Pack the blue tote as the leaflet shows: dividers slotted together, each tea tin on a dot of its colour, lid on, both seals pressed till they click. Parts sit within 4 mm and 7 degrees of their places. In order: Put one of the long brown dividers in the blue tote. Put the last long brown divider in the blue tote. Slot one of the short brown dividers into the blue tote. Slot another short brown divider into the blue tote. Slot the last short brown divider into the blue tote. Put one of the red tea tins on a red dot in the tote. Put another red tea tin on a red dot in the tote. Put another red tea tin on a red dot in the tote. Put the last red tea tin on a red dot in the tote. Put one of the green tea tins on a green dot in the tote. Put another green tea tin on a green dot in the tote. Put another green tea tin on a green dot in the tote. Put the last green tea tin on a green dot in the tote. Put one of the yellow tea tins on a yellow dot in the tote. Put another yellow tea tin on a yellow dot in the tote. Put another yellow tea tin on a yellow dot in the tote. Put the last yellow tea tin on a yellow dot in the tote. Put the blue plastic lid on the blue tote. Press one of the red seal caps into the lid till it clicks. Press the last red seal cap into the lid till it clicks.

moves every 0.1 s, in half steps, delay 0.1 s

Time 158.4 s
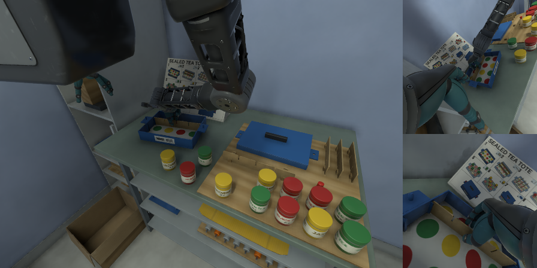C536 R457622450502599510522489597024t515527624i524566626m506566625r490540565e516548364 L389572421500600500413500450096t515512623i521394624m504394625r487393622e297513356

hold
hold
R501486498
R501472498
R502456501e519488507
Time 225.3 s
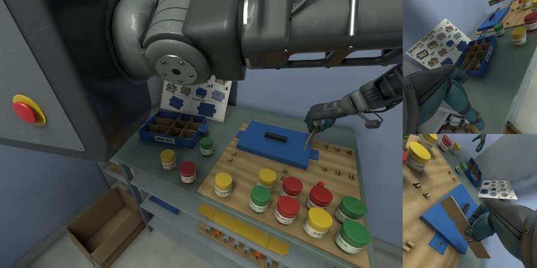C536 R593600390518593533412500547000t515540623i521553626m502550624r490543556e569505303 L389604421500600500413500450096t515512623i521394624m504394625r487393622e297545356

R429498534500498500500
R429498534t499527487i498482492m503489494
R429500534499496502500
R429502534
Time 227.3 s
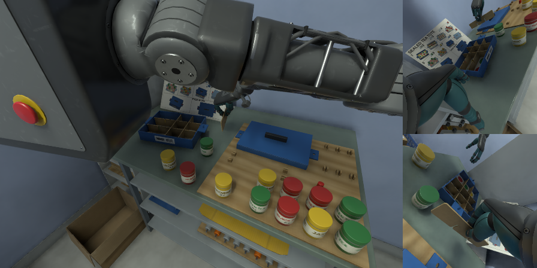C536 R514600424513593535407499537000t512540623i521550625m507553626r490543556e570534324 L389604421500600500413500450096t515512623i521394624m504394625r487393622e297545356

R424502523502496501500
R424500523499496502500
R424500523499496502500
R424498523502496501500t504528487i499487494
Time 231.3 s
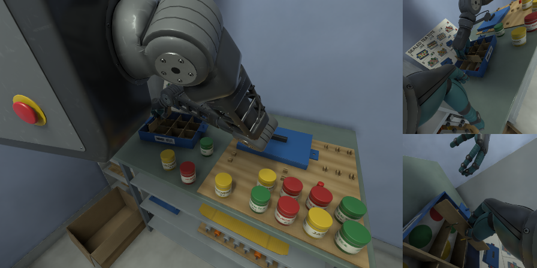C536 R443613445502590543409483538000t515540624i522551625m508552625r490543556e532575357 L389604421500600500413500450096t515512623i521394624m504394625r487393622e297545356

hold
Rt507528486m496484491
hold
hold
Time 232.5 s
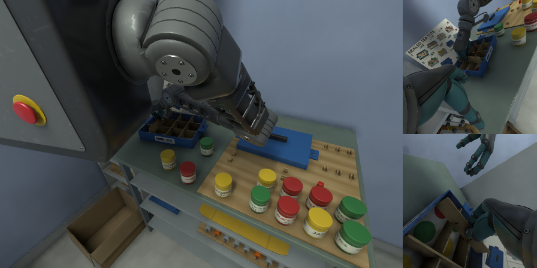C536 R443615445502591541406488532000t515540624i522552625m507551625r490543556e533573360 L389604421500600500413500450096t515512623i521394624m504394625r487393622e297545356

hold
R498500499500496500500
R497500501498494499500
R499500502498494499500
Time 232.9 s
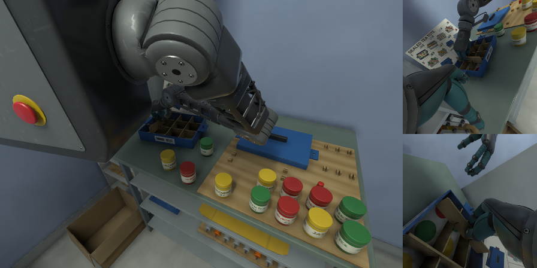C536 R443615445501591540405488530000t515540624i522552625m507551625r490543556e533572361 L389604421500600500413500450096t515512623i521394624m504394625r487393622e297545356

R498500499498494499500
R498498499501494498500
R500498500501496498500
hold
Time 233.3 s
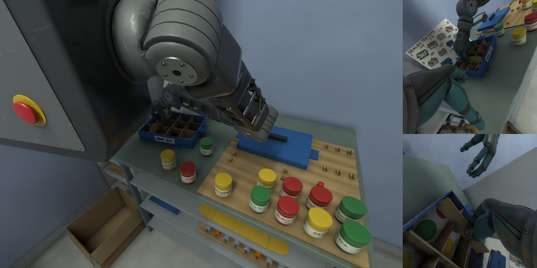C536 R442615445501592540404489526000t515540624i522552625m507551625r490543556e533571362 L389604421500600500413500450096t515512623i521394624m504394625r487393622e297545356

R500500500500498500500
hold
hold
R500506500498500499500
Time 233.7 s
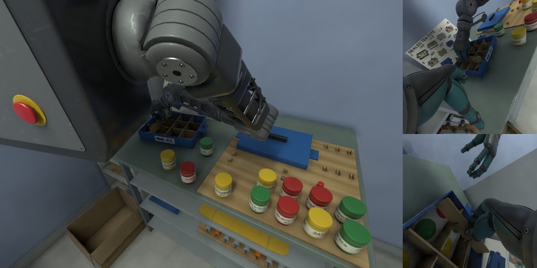C536 R442615445500592540404490525000t515540624i522552625m507551625r490543556e534571363 L389604421500600500413500450096t515512623i521394624m504394625r487393622e297545356

R500510500498498499500
R500512500499498497500
R502510501
R500510500500500500500
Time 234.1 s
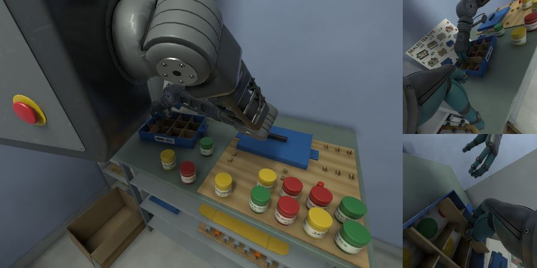C536 R443617445501592539403491524000t515540624i522552625m507551625r490543556e533571363 L389604421500600500413500450096t515512623i521394624m504394625r487393622e297545356

R498510499
R499512497
R500512500
R502512501
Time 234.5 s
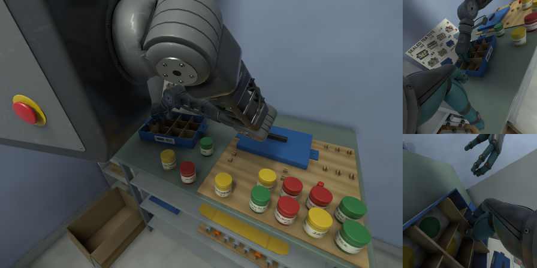C536 R442620445501592539403491524000t515540624i522552625m507551625r490543556e533572362 L389604421500600500413500450096t515512623i521394624m504394625r487393622e297545356

R500512500
R500510500
R500508500
R500506500t505528486i498487494m497484490
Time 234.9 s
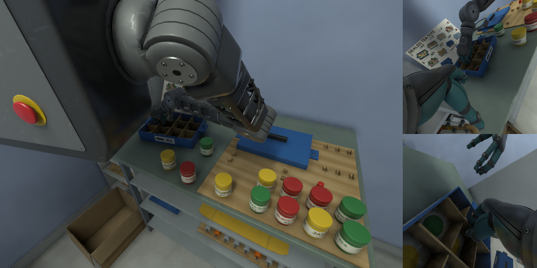C536 R443622445501592539403491524000t515540624i522552625m507551625r490543556e532572362 L389604421500600500413500450096t515512623i521394624m504394625r487393622e297545356

R500504500
R500502500
hold
hold
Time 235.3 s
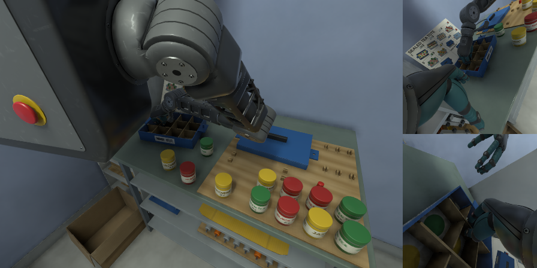C536 R443623445501592539403491524000t515540624i523552626m507551625r490543556e532572362 L389604421500600500413500450096t515512623i521394624m504394625r487393622e297545356

Rt502515495i499493498m498492496
Rt500499500i500499500m500499500
Rt500498500i500502500m501502500
R500502500t500496500i500504500m501504500
Rt500491500i501512500m500513500r500499502
Rt500487500i500515500m500514500r500498506
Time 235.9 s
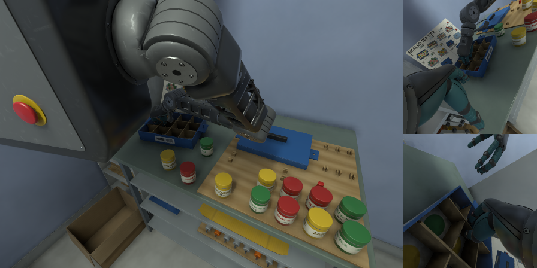C536 R443623445501592539403491524008t515535624i523557626m507557625r490543556e532572362 L389604421500600500413500450096t515512623i521394624m504394625r487393622e297545356

Rt500492500i500510499m499510500r500497507
Rt500497500i500503499r500498506
Rr500499505
Rr500500503
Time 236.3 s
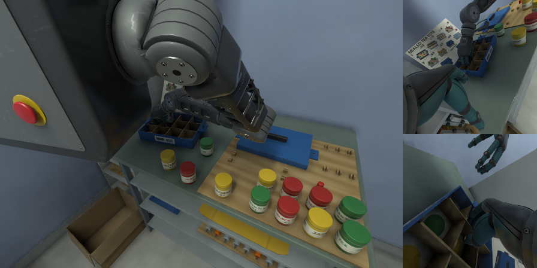C536 R443623445501592539403491524025t515527624i523567625m506567625r490540563e532572362 L389604421500600500413500450096t515512623i521394624m504394625r487393622e297545356

hold
hold
R500498500
R500496500e503490504
R500492500 L500502500
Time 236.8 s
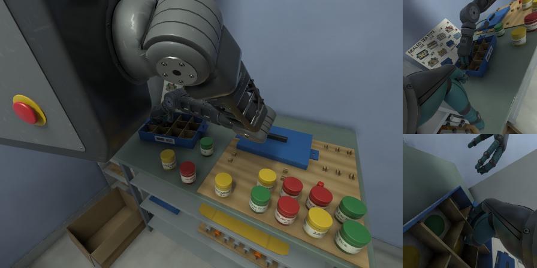C536 R442622445501592539403491524025t515527624i524566625m506567625r490540566e532572362 L389604421500600500413500450096t515512623i521394624m504394625r487393622e297544356

R500488500e501484503 Le503490499
R500484500e500482500 Le503488499
R500478500e500476500 Le503484499
R500476500e500476500 Le504484500
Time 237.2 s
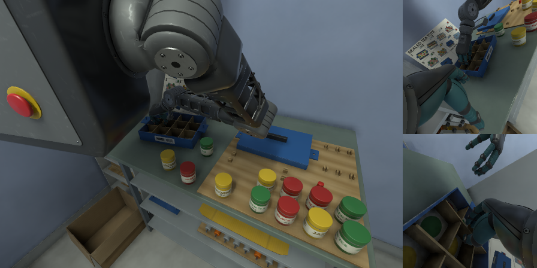C536 R442619445501592539403491524025t515527624i524566625m506567625r490540566e533568363 L389604421500600500413500450096t515512623i521394624m504394625r487393622e297542356

R500472500e500472500 Le504480500
R500468500e498468499 Le505480498
R500466500e498464499 Le508478497
R500464500e500462500 Le508478497
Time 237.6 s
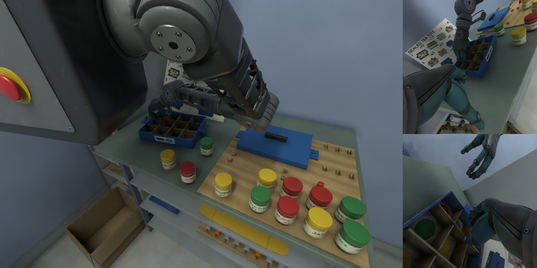C536 R443612445501592539403491524025t515527624i524566625m506567625r490540566e533561363 L389604421500600500413500450096t515512623i521394624m504394625r487393622e298538356

R500460500e500460500 Le508478497
R500458500e500458500 Le511478496
R500456500e500456500 Le511476496
R500456500e500456500 Le511476496
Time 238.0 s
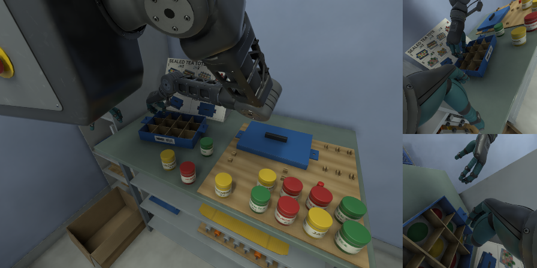C536 R443603445501592539403491524025t515527624i524566625m506567625r490540566e533552363 L389604421500600500413500450096t515512623i521394624m504394625r487393622e301533355

R500454500e500456500 Le511476496
R500454500e500456500 Le513478497
R500456500e500456500 Le513478497
R500456500e500456500 Le513476497
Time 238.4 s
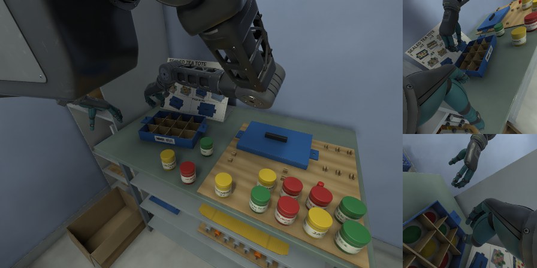C536 R443593445501592539403491524025t515527624i524566625m506567625r490540566e533542363 L389605421500600500413500450096t515512623i521394624m504394625r487393622e303528355

R500456500e500456500 Le513476497
R500458500e500458500 Le514476498
R500460500e500458500 Le514476498
R500462500e498458499 Le514476498
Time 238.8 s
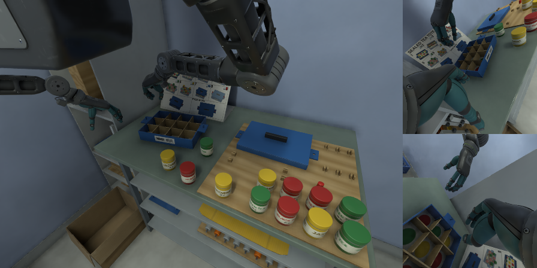C536 R443584445501592539403491524025t515527624i524566625m506567625r490540566e533533363 L389605421500600500413500450096t515512623i521394624m504394625r487393622e306523355

R500466500e498462499 Le513476500
R500468500e500466500 Le511480501
R500472500e500472500 Le509484500
R500474500e500476500 L500498500e508486502
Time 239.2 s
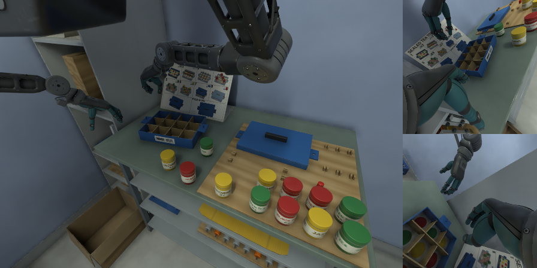C536 R442578445501592539403491524025t515527624i524566625m506567625r490540566e533527363 L389605421500600500413500450096t515512623i521394624m504394625r487393622e308519355

R500480500e500478500 Le506486501
R500482500
R500486500e500488500 L500498500e504492500
R500492500
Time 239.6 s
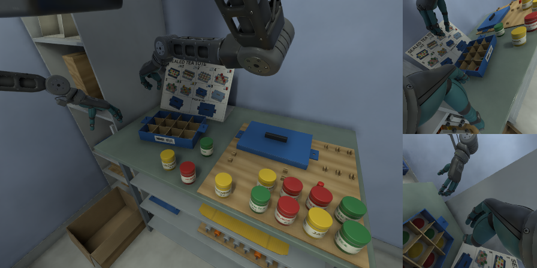C536 R443573445501592539403491524025t515527624i524566625m506567625r490540566e533522363 L389605421500600500413500450096t515512623i521394624m504394625r487393622e310516355

R500496500
hold
hold
hold
R505502489497504501500i500501500
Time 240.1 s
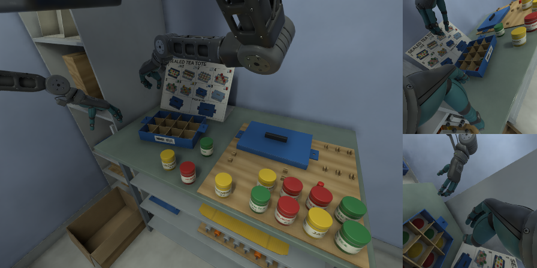C536 R443573445501592539403491524025t515527624i524566625m506567625r490540566e533522362 L389604421500600500413500450096t515512623i521394624m504394625r487393622e310516355

R510508476497508501500t500498500i500503500m500502500
R517514461496514503500
R521518453494518504500t500496500i500504500m500504500
R528522440491522504500
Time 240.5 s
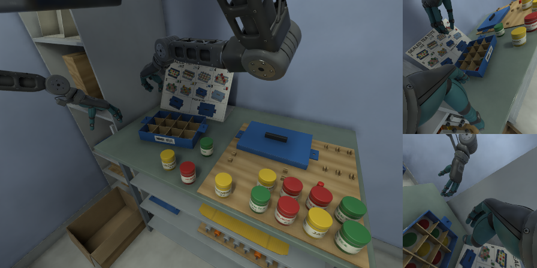C536 R446576438503593536406490534030t515525624i524569625m506569625r490540566e535524354 L389604421500600500413500450096t515512623i521394624m504394625r487393622e310516355

R533526429491526504500t500495500i500504500m500505500
R538530423490528506500
R538530418490530506500t500495500i500505500m500505500
R539530417490530506500
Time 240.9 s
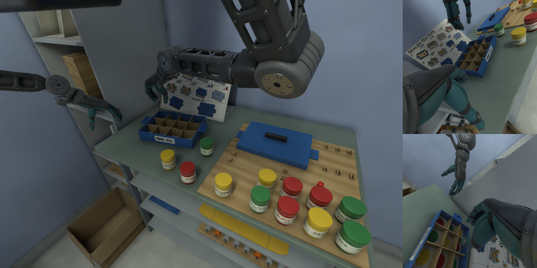C536 R454582421505596528416489553039t515520624i524574625m506574625r490540566e539527336 L389604421500600500413500450096t515512623i521394624m504394625r487393622e310516355

R539530417490530506500t500495500i500505500m500505500
R541532418488530505500
R539532417488530505500t500494500i500505500m500505500
R537532416490532506500
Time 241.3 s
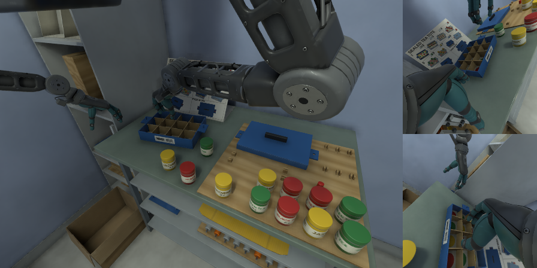C536 R461588405506598520428490569048t514516624i524578625m506579625r490540566e541527320 L389604421500600500413500450096t515512623i521394624m504394625r487393622e310516355

R537530416490532506500t501495500i500505500m500505500
R539530417488530505500t501496500
R537530420488530505500t500495500i500505500m500505500
R537532420488530505500
